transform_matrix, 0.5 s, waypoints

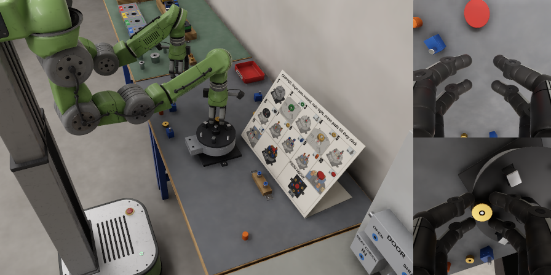R 532 -102 97, 0 0 -100, -47 -88 0, 17, tips 18 -16 147, 18 16 146, -18 16 146, -18 -17 147. L 481 195 119, 0 0 -100, 55 83 0, 25, tips 19 21 147, 18 -20 146, -18 -21 147, -18 21 146. Base. Camera 135 -1057 1012, 25 67 -70, 94 -35 -1
right matrix: 0.884 -0.468 -0.002 0.532 -0.468 -0.884 0.002 -0.102 -0.003 -0.001 -1.000 0.097; gripper: 0.017; thumb: 0.018 -0.016 0.147; index: 0.018 0.016 0.146; middle: -0.018 0.016 0.146; ring: -0.018 -0.017 0.147
left matrix: -0.833 0.553 0.004 0.481 0.553 0.833 0.000 0.195 -0.003 0.003 -1.000 0.119; gripper: 0.025; thumb: 0.019 0.021 0.147; index: 0.018 -0.020 0.146; middle: -0.018 -0.021 0.147; ring: -0.018 0.021 0.146
base: 0.000 0.000 0.000

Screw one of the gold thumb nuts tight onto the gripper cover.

right matrix: 0.980 -0.198 0.000 0.533 -0.198 -0.980 -0.001 -0.102 0.000 0.001 -1.000 0.096; gripper: 0.004; thumb: 0.018 -0.009 0.147; index: 0.018 0.009 0.147; middle: -0.018 0.010 0.147; ring: -0.018 -0.010 0.147
left matrix: -0.833 0.553 0.004 0.482 0.553 0.833 0.000 0.195 -0.003 0.002 -1.000 0.119; index: 0.018 -0.021 0.146; middle: -0.018 -0.021 0.146
